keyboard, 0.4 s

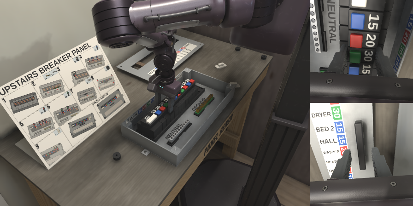R 40 671 1226, 0 100 0, -80 0 59, 34. L 29 677 771, 0 100 0, -81 0 59, 43. Base. Camera 1572, -1 65 76, 100 1 0

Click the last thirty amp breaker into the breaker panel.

L> z14
